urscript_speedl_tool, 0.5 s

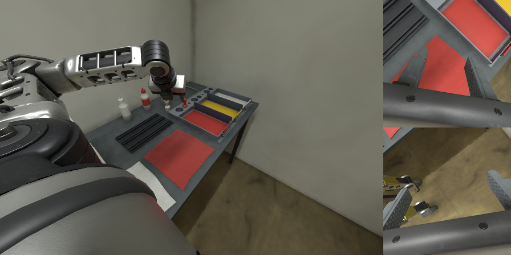R 354 183 53, -25 84 49, 89 0 45, 110. L -68 253 453, 6 81 59, 99 0 -11, 54. Base. Head 42 42. Camera 1362, 0 67 74, 100 0 0

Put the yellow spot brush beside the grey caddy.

speedl(in_tool([0.000, 0.000, 0.000, 0.00, 0.00, 0.00]), a=5) # right
rq_move(0) # right
speedl(in_tool([0.000, 0.000, 0.000, 0.00, 0.00, 0.00]), a=5) # left
rq_move(129) # left
set_base([-0.043, 0.000, 0.008])
set_head([0.00, 0.00])
